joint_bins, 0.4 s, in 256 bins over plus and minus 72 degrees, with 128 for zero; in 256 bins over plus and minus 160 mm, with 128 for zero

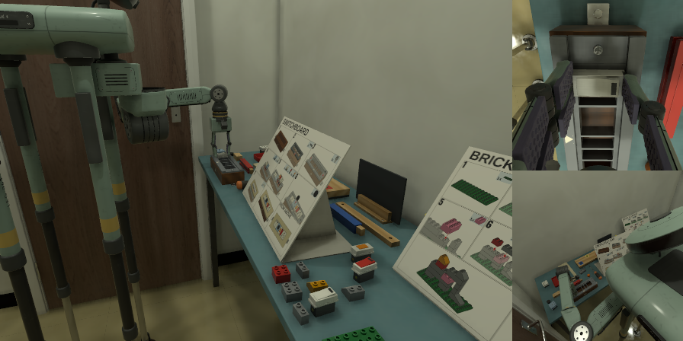R joints -106 94 82 123 82 94 74, 511 284 836, 0 0 -100, 100 0 0, 44. Torso joints 602. Base. Camera 255 -994 1184, 29 90 -32, 95 -31 -1

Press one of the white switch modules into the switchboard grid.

128 128 128 128 128 128 128 65 128 128 128 128
